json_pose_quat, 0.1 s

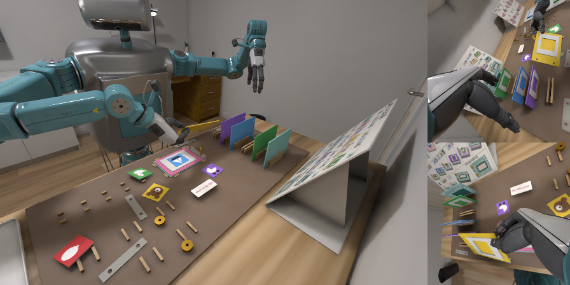R 468 -5 933, -30 90 -31, 66 -4 -75, 0, tips 16 40 123, 23 52 125, 3 51 125. L 495 327 1030, 0 -1 -100, -76 65 0, 96, tips 15 12 123, 21 -106 124, 4 -106 125. Base. Camera 934 -351 1230, -59 62 -52, 71 70 4
{"right": {"position": [0.468, -0.005, 0.933], "rotation": [0.578, -0.715, -0.381, -0.099], "gripper": 0.000, "thumb": [0.016, 0.040, 0.123], "index": [0.023, 0.052, 0.125], "middle": [0.003, 0.051, 0.125]}, "left": {"position": [0.495, 0.327, 1.030], "rotation": [0.001, 0.421, -0.907, 0.002], "gripper": 0.096, "thumb": [0.015, 0.012, 0.123], "index": [0.021, -0.106, 0.124], "middle": [0.004, -0.106, 0.125]}, "base": [0.000, 0.000, 0.000]}

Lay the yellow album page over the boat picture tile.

{"right": {"position": [0.474, -0.026, 0.926], "rotation": [0.610, -0.720, -0.327, -0.041], "thumb": [0.019, 0.059, 0.115], "index": [0.020, 0.039, 0.119], "middle": [0.004, 0.043, 0.121]}}
